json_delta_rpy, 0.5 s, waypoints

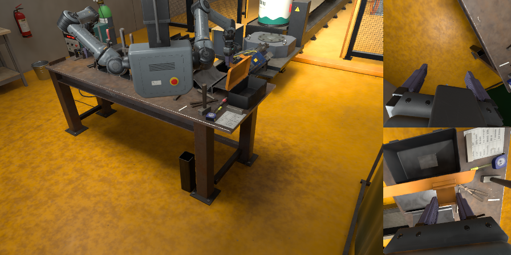R 461 -490 307, -2 -3 -100, -74 68 0, 44. L 459 456 447, 0 0 -100, 0 -100 0, 94. Base. Camera -1461 -20 1116, 81 -7 -58, -12 -99 -4

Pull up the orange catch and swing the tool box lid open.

{"right": {"position": {"x": 49.7, "y": 57.9, "z": -35.1}, "rotation": {"roll": 0.3, "pitch": -0.4, "yaw": 0.0}, "grip": 0.44}, "left": {"position": {"x": 0.1, "y": 0.5, "z": 0.5}}, "base": {"forward": -0.2, "left": 0.2, "turn_left": 0.0}}
